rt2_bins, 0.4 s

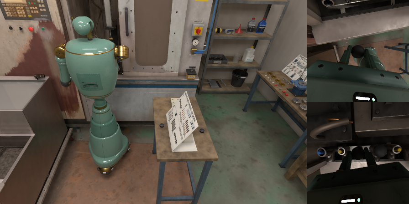R 544 88 1064, 35 7 -94, 19 -98 0, 37. L 327 158 1048, 32 -13 -94, -38 -93 0, 37. Base. Camera -1435 -445 1991, 79 -4 -61, -2 -100 3

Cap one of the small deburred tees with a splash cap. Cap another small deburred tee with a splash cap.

0 127 127 122 128 128 128 253 128 128 128 128 128 128 254 128 128 128
